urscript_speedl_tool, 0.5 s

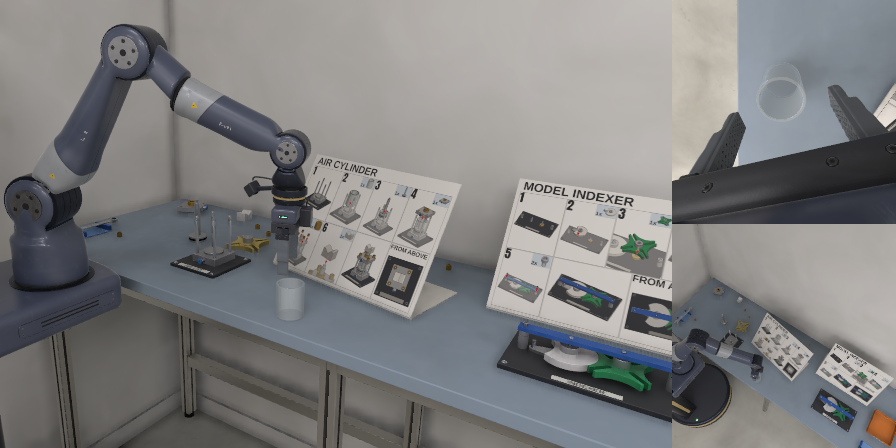R -79 406 1049, -1 100 0, 12 0 99, 84. Base. Camera 523, 1 30 96, 100 -5 0

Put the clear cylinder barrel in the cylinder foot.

speedl(in_tool([-0.017, -0.012, 0.059, 0.00, 0.00, 0.00]), a=5)
rq_move(60)
set_base([0.000, 0.000, 0.000])
